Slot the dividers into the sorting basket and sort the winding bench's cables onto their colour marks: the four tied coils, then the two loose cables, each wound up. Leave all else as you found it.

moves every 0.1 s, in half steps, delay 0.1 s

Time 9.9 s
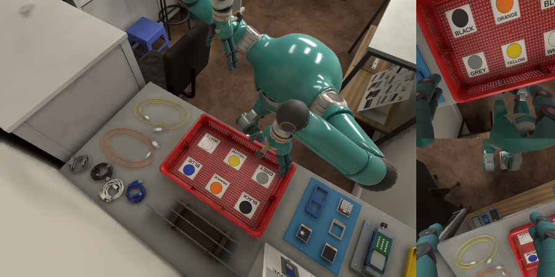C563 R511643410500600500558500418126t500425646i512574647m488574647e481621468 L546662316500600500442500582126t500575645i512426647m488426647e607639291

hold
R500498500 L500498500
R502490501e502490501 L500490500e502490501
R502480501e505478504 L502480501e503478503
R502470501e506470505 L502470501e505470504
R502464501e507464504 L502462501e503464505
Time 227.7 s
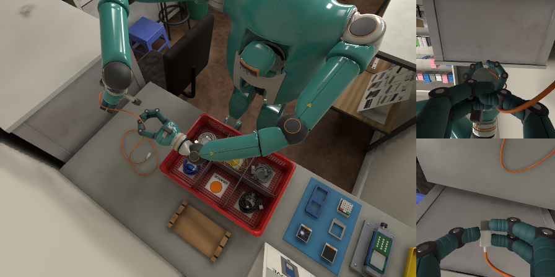C563 R413654367453583529463511408010t500485629i512512630m488513630e437591423 L441654351419486556443499418000t500501625i512503628m488503628e559639326

R469498375433480515500e497512506
R486502370432478505500
R503502373432476494500
R520494378431476484500
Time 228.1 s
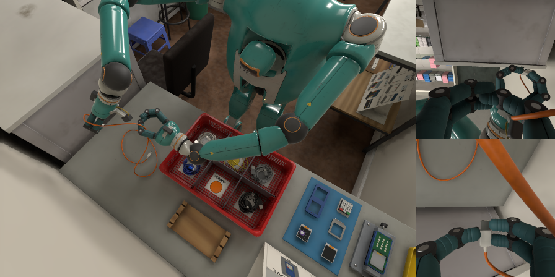C563 R407653336445581477478460411010t500485629i512512630m488513630e436594423 L441654351419486556443500418000t500500625i512503628m488503628e559638327

R536488391434476473500
R548482404438474463500
R557472424445474456500e490526524
R562466444454472450500e490522524
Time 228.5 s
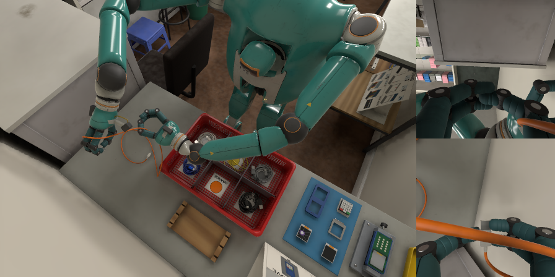C563 R416650316467573440479433429010t500485629i512512630m488513630e435600425 L441654351419486556443499418000t500500625i512503628m488503628e559638327

R567458465462472445500
R571454486472472441500
R575450510482472439500
R578450530490472439500
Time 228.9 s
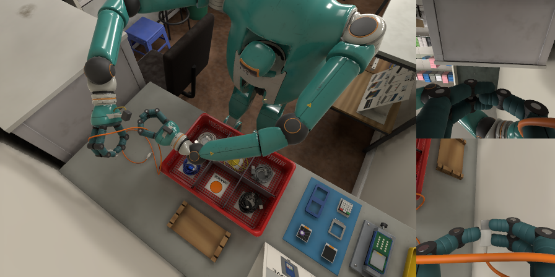C563 R434641311514561422460431440010t500485629i512512630m488513630e433606431 L441654351419486556443499418000t500500625i512503628m488503628e559638326

R579450548500470438500
R580452564510468439500
R575460572517468446500
R569470572521470453500e499504516
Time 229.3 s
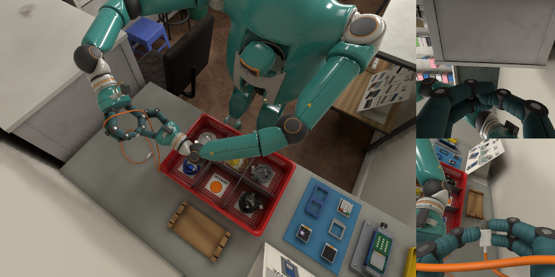C563 R449632322549552430450451428010t500486629i512512630m488513630e432611435 L441654351419486556443499418000t500500625i512503628m488503628e559638326

R558480567523474463500e499498513
R542488557521480473500
R525494537514486483500
R511496514 Lt500506504i500494503m500494503
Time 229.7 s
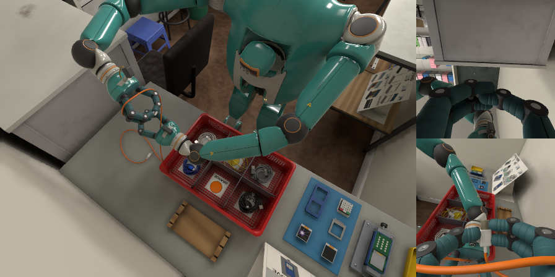C563 R461629335571548448454475415010t500486629i512512630m488513630e432611439 L441654351419486556443499418000t500500625i512503628m488503628e559638327

R503498503 Li500493503m500493503
Lt500505504
hold
Lt500501501i500499500m500499500
Li500499500m500499500
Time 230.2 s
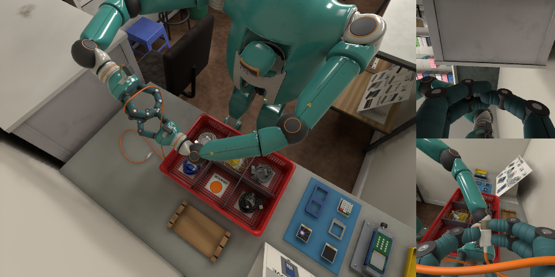C563 R462629336573547450456477414010t500486629i512512630m488513630e431611439 L441654351419486556443499418000t500501626i512500629m488500629e559638326

hold
Lt500502502
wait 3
Li500498500m500498500
hold
Li500499500m500499500
Lt500499500i500501499m500501499
hold
R507500510506496497500 Lt500500501
R520502528513490490500 Lt500503502i500499500m500499500
R532510550524484485500 Li500499501m500499501
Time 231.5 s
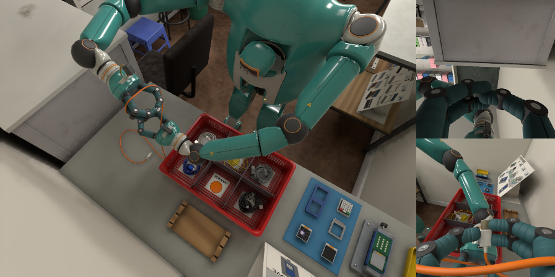C563 R464629339576547454458482411010t500486629i512512630m488513630e431611439 L441654351419486556443499418000t500500626i512499629m488499629e559638326

R542524574535478482500 Lt500487489i500516490m500516490
R548542588544472485500e499502510
R549556598551468489500e500502503 Lt500487490
R538564598557466503500e501498493
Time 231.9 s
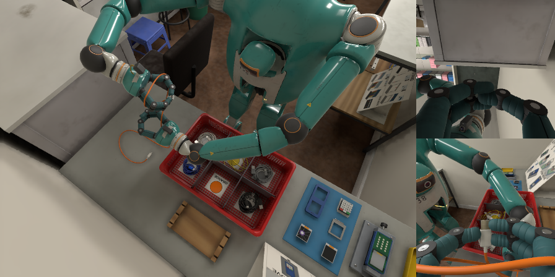C563 R474637358587547485475515404010t500486629i512512630m488513630e431612441 L441654351419486556443499418000t500499625i512503628m488503628e559638326

R521572592558468521500 Lt500488491
R501572583555468538500 Li500512492m500512492
R480562576551470551500
R460550568542472560500
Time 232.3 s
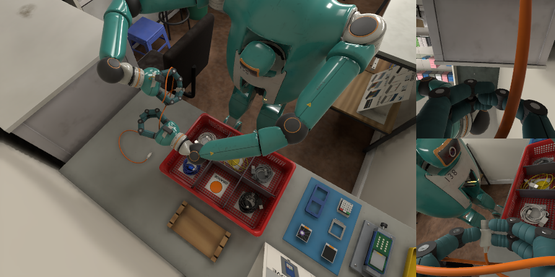C563 R475651375575562521488545412010t500486629i512512630m488513630e432611438 L441654351419486556443499418000t500499625i512503628m488503628e559638327

R439542555535474564500 Li500512491m500512491
R421534539529476564500e507456467
R405524527525478565500e511434460 L500500500
R391510510518480567500e516434462
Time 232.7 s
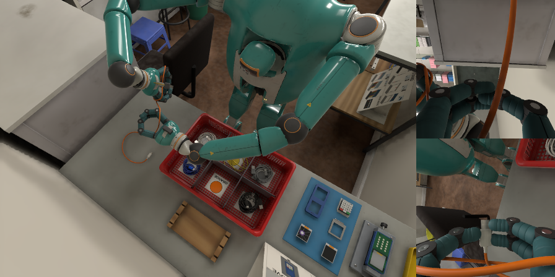C563 R460660387535579550478559422009t500486629i512512630m488513630e433604432 L441654351419486556443499418000t500499625i512503628m488503628e559639327

R380496495508480568500e516450468
R380486476497480565500
R386478456487480564500
R393476435474480559500
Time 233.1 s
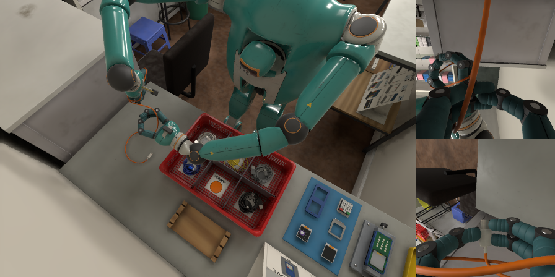C563 R434658385488583555462547420009t500486629i512512630m488513630e436593426 L441654351419486556443499418000t500499625i512503628m488503628e559638326

R400476416463480554500
R413480401453480544500e504486496
R431486388443480534500e503492500
R451492377436478524500e499504504
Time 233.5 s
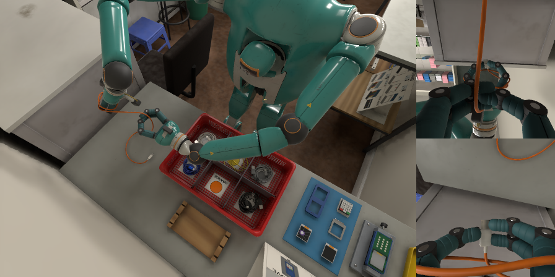C563 R411653362449583522465503407009t500486629i512512630m488513630e437589423 L441654351419486556443499418000t500499625i512503628m488503628e559638326

R474496368431478512500e496514507
R495500367429476500500e491524508
R513498371428476490500e490528513
R530496380428476479500
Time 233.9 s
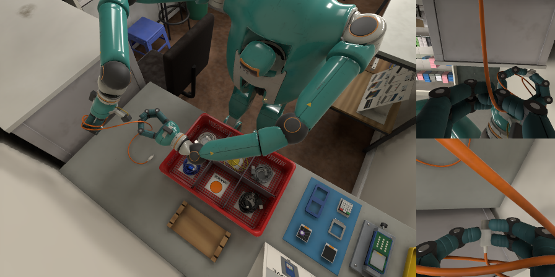C563 R407652337445581479478462410009t500486629i512512630m488513630e437591423 L441654351419486556443499418000t500499625i512503628m488503628e559638327

R541490391432474469500
R551482410439474459500
R560472430448472450500
R567462454456472445500
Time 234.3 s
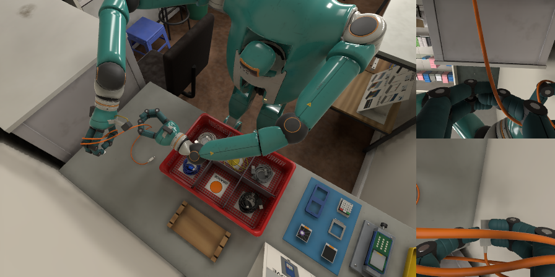C563 R417650315471572436478431432009t500486629i512512630m488513630e435599426 L441654351419486556443499418000t500499625i512503628m488503628e559638327

R572456476466472440500
R576450500476472436500
R581446522486470435500
R582446543497468435500
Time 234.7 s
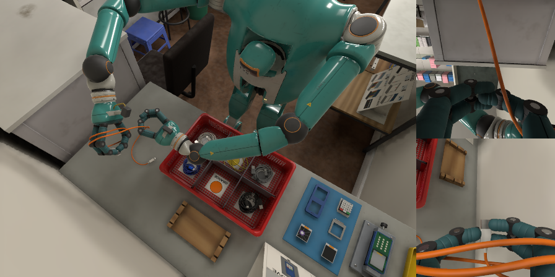C563 R436639312520559422458433439009t500486629i512512630m488513630e433607433 L441654351419486556443499418000t500499625i512503628m488503628e559638327

R585446560507466436500e496520521
R582454568516468442500e496510518
R575464572523470449500e497506514
R562480571524472459500e497506511
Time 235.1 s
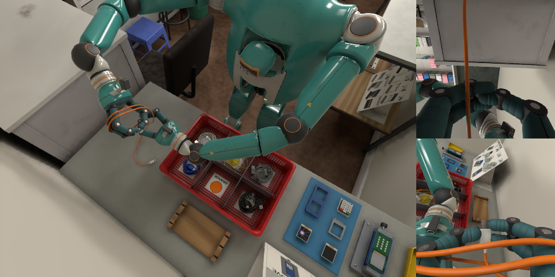C563 R454630326559551437451460423009t500486629i512512630m488513630e432610437 L441654351419486556443499418000t500499625i512503628m488503628e559638327

R546484561521478470500
R530492541516486482500
R514494520507492490500
hold
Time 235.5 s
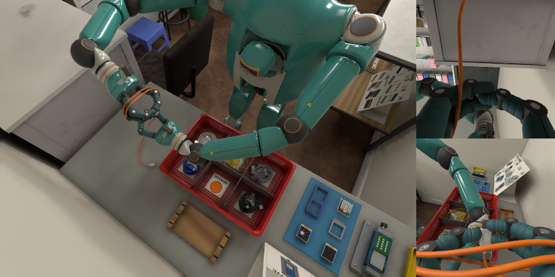C563 R461628336572548449455476414007t500486629i512509629m488513630e431610439 L441654351419486556443499418000t500499625i512503628m488503628e559638326

hold
hold
hold
hold
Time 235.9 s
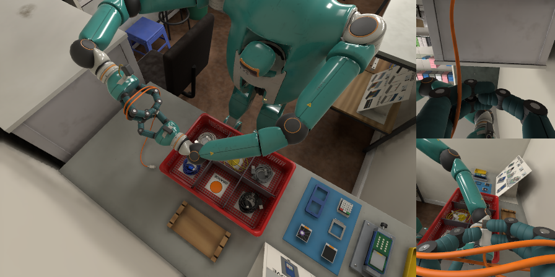C563 R461628336573547450456477414007t500486629i512509629m488513630e432610438 L441654351419486556443499418000t500499625i512503628m488503628e559638326

hold
hold
hold
hold
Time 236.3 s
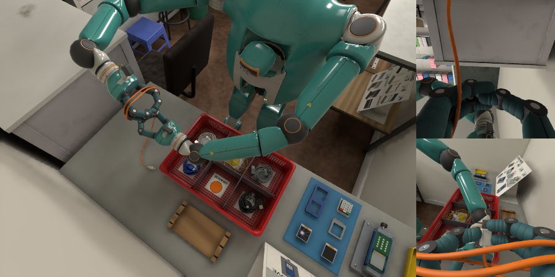C563 R461628336573547450456477414007t500486629i512509629m488513630e431610438 L441654351419486556443499418000t500499625i512503628m488503628e559638326

hold
hold
hold
R515502521509494494500
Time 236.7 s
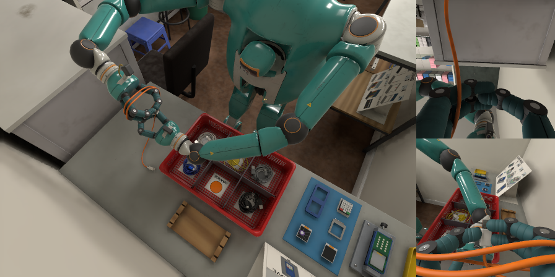C563 R461628336573547450456477414007t500486629i512509629m488513630e431610438 L441654351419486556443499418000t500499625i512503628m488503628e559638326

R532506544518486487500
R545518565530480482500
R551532582540474480500e499502510
R548548596550470487500
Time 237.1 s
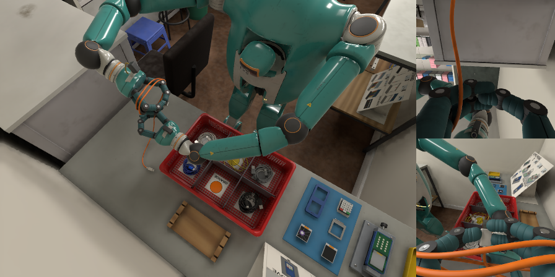C563 R470632350584546471467500406007t500486629i512509629m488513630e431611441 L441654351419486556443499418000t500499625i512503628m488503628e559638326

R541558601555468496500
R525570596558468513500t500505498i500499500m500494498
R510578589558466530500
R488570579552468547500
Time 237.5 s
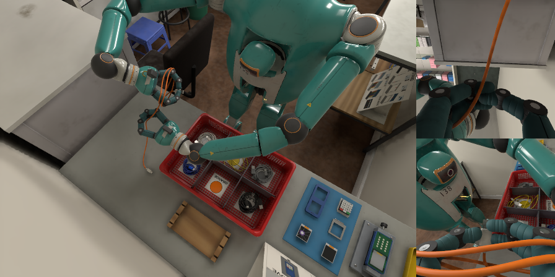C563 R476647371582557511486538409007t500487629i512509629m488513631e431611439 L441654351419486556443499418000t500499625i512503628m488503628e559638326

R469558571546472555500e504468470
R446544559538474561500t500505497i500498500m500493497
R426538548532474564500
R409526531527476564500e511452463
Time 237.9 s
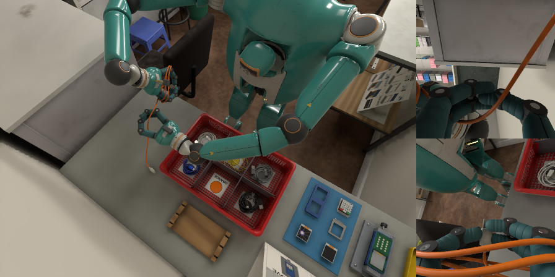C563 R467657384552575541483556419006t500487629i512508629m488513631e432606435 L441654351419486556443499418000t500499625i512503628m488503628e559638326

R395514517522478565500e514446460
R385500501512480567500e514456466
R381494485503480568500
R381482463490480566500
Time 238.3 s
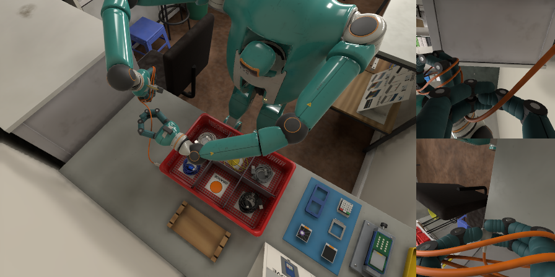C563 R443660387506582557468556423005t500487629i512507629m488513631e435597428 L441654351419486556443499418000t500499625i512503628m488503628e559638327

R384476443480478562500
R393474423469480556500
R404476406459480549500
R423484391449480539500e503488494
